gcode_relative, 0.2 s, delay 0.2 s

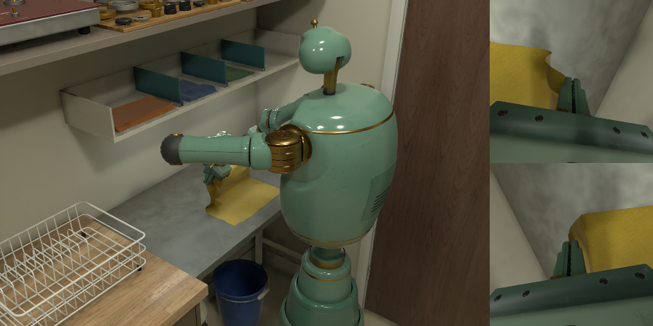R 463 -165 986, 46 1 -89, -89 0 -46, 2. L 463 104 990, 47 0 -88, 88 0 47, 2. Base. Camera -619 1250 1919, 54 -69 -48, -79 -62 -1

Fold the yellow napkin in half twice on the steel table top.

T1 G91 G1 X-8.3 Y-0.1 Z2.7 A0.0 B-0.4 C0.0 S4.2
T2 G91 G1 X-6.5 Y0.4 Z-0.3 A-0.1 B-0.3 C0.0 S3.0
